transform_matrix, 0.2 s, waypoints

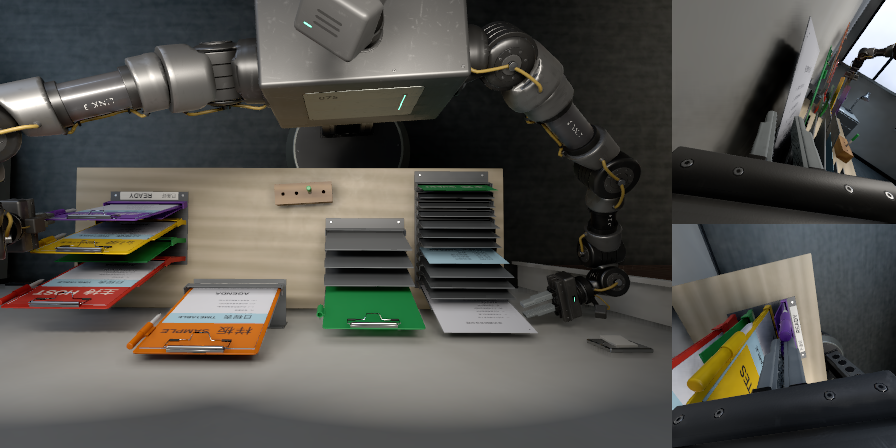R 299 -750 1086, -20 -1 -98, -98 6 20, 3. L 590 398 1019, 27 -96 -1, -93 -26 27, 19. Base. Camera 391 -56 2106, -4 -1 -100, 6 100 -1
right matrix: -0.059 -0.979 -0.197 0.299 -0.998 0.063 -0.015 -0.750 0.027 0.195 -0.980 1.086; gripper: 0.003
left matrix: 0.263 -0.927 0.268 0.590 0.060 -0.262 -0.963 0.398 0.963 0.270 -0.013 1.019; gripper: 0.019
base: 0.000 0.000 0.000

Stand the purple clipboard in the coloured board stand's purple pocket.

right matrix: -0.068 -0.980 -0.189 0.299 -0.998 0.068 0.010 -0.749 0.003 0.189 -0.982 1.083; gripper: 0.000
left matrix: 0.263 -0.927 0.268 0.591 0.060 -0.261 -0.963 0.398 0.963 0.270 -0.014 1.019
